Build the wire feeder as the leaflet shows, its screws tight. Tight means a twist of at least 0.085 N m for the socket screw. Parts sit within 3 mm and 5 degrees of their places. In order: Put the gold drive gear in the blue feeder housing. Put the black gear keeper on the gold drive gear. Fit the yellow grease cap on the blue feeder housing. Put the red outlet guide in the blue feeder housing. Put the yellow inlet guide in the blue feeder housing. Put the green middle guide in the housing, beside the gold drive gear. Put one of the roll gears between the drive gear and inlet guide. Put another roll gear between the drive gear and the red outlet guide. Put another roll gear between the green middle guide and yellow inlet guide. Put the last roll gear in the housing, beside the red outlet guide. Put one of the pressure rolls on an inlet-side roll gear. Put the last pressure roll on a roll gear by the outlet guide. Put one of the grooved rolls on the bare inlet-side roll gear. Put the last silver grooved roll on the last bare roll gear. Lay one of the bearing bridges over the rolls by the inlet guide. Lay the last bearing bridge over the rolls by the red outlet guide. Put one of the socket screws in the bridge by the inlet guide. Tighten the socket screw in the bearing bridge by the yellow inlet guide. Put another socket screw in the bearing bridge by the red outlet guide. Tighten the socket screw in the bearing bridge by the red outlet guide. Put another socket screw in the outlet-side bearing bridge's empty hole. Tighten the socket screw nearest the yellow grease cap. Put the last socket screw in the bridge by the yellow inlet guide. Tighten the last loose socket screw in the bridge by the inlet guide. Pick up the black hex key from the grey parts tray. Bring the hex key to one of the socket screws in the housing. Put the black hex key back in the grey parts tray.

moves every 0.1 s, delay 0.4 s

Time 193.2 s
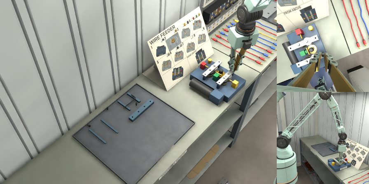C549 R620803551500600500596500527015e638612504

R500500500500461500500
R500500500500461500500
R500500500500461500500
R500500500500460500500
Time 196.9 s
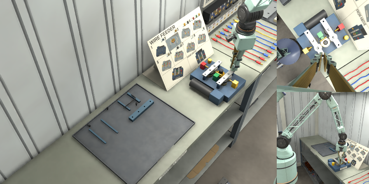C549 R620803551500600500501500600007e639612504

R500501500501539499500
R500501500501540502500
R500501501500540501500
R500501501499540499500
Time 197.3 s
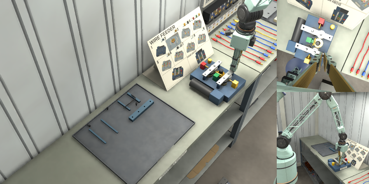C549 R620803551500600499558500582007e639612504

R500501500500539499500
R500501500501539501500
R500501500500540501500
R500501501499540500500
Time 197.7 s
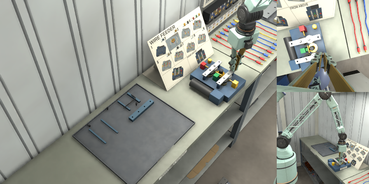C549 R620803551500600500594500533007e638612504

R500501500500539500500
R500501500500539500500
R500501500500539500500
R500501500500539500500
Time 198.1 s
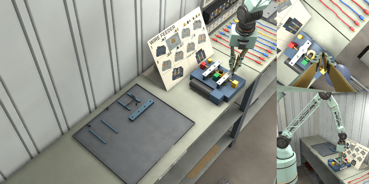C549 R620803551500600500596500473007e638612504

R500501500500539500500
R500501501500540500500
R500501500500540500500
R500501500500539500500
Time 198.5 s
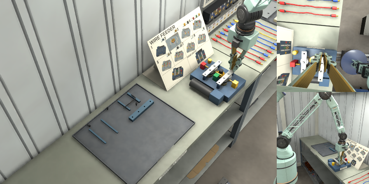C549 R620803551500600500563500423007e638612504

R500502500500539500500
R500502500500539500500
R500502500500539500500
R500502500500539500500
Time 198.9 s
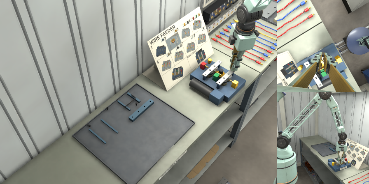C549 R620803551500600500507500400007e638612504

R500502500500539500500
R500502500500535500510
R500502500500519500507
R500502500500505500500
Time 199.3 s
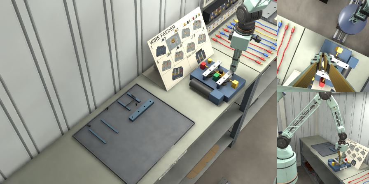C549 R620803551500600500449500414007e638612504

hold
R500500500
hold
hold
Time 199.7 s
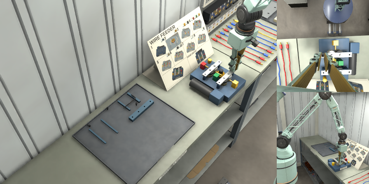C549 R620803551500600500419500441018e638612504

hold
hold
hold
R500500500500483500500
R500500500500466500500
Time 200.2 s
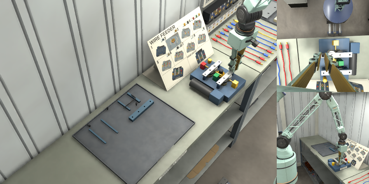C549 R620803551500600500419500441015e638612504

R500500500500460500500
R500500500500460500500
R500500500500461500500
R500500500500461500500
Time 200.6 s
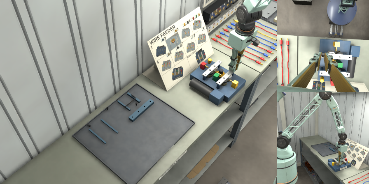C549 R620803551500600500431500428015e638612504

R500500500500460500500
R500500500500460500500
R500500500500461500500
R500500500500461500500
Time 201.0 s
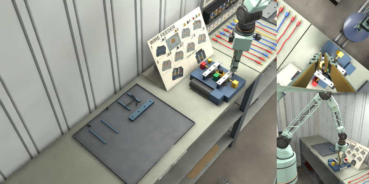C549 R620803551500600500485500401015e638612504

R500500500500461500500
R500500500500461500500
R500500500500461500500
R500500500500460500500
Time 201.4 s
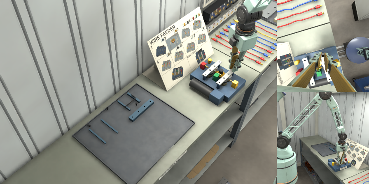C549 R620803551500600500545500411015e638612504

R500500500500460500500
R500500500500461500500
R500500500500461500500
R500500500500461499500
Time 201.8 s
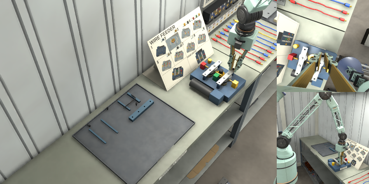C549 R620803551500600500584500446015e638612504

R500500500500461499500
R500500500500460500500
R500500500500460500500
R500500500500461500500
